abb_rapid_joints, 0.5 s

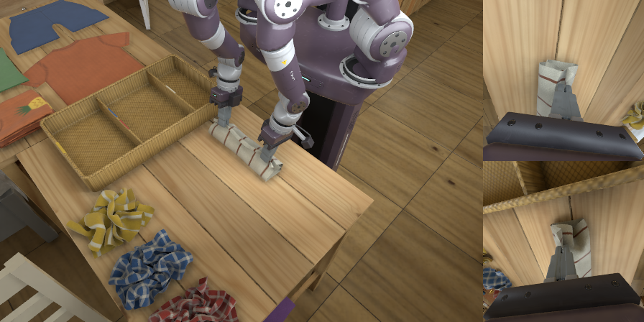R joints -17 57 22 139 -1 -55 -73, 272 -121 66, 27 9 -96, -96 0 -28, 2. L joints -29 31 54 115 0 -36 -63, 273 72 64, 23 -13 -96, 97 -1 23, 2. Torso joints 809. Base. Camera 743 462 831, -42 -44 -79, -72 69 -1
T_ROB_R: MoveAbsJ [-17.3,56.8,22.3,138.8,-0.5,-54.8,-72.9], vmax, fine, tool0;
T_ROB_R: g_MoveTo 1.9;
T_ROB_L: MoveAbsJ [-28.8,31.3,53.9,114.9,-0.1,-35.6,-62.5], vmax, fine, tool0;
T_ROB_L: g_MoveTo 1.9;
Set_torso [808.5];
Set_base [0.0,0.0,0.0];

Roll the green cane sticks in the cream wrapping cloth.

T_ROB_R: MoveAbsJ [-17.7,57.2,22.9,138.7,-0.2,-56.3,-72.8], vmax, fine, tool0;
T_ROB_R: g_MoveTo 16.9;
T_ROB_L: MoveAbsJ [-28.5,31.4,54.3,115.0,-0.4,-36.5,-62.4], vmax, fine, tool0;
T_ROB_L: g_MoveTo 16.9;
Set_base [0.2,0.0,0.0];
